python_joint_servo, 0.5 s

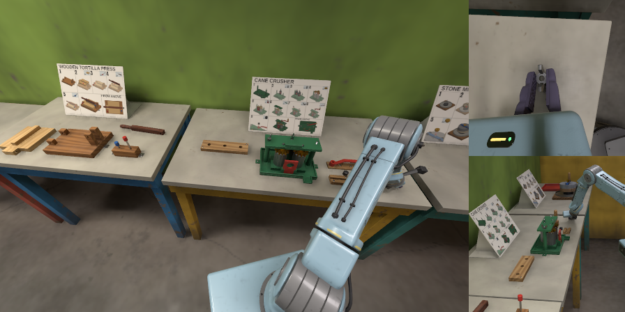R joints 51 59 -15 89 -122 18 -34, 336 -644 22, -2 -74 -67, -100 2 1, 16. Torso joints 505. Base. Camera 19 166 695, 69 -16 -71, -22 -97 0
arm.servo_j([0.891, 1.028, -0.270, 1.555, -2.138, 0.313, -0.591])
arm.gripper.move(0.016)
torso.move(0.505)
base.move(0.000, 0.000, 0.000)

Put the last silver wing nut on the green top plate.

arm.servo_j([0.799, 0.829, -0.321, 1.726, -2.071, 0.270, -0.658])
arm.gripper.move(0.000)
base.move(0.000, 0.000, 0.001)
